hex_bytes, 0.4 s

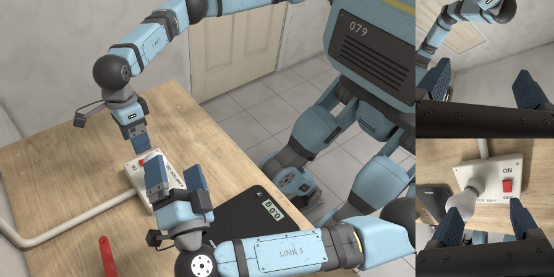R -175 585 524, 16 96 -23, -52 28 81, 70. L -63 478 354, -26 -26 93, -58 -73 -37, 94. Camera 750, 0 74 67, 100 1 0

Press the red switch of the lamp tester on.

86A9DBA369B981F7EBFFF8048008088017FF800000
